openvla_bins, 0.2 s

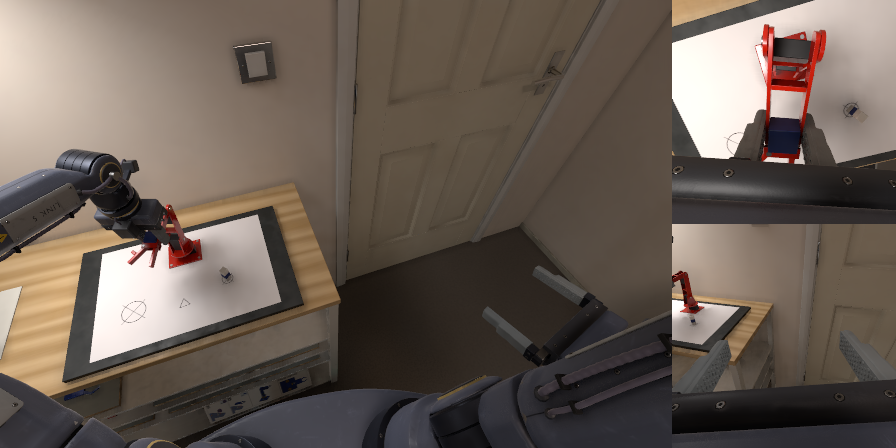R 286 112 510, -54 -51 67, 82 -49 29, 110. L -405 33 725, 1 54 84, 100 0 -1, 32. Base. Camera 738, 0 -63 -77

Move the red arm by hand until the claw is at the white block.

128 128 128 128 128 128 255 134 130 127 132 110 106 60 128 128 128
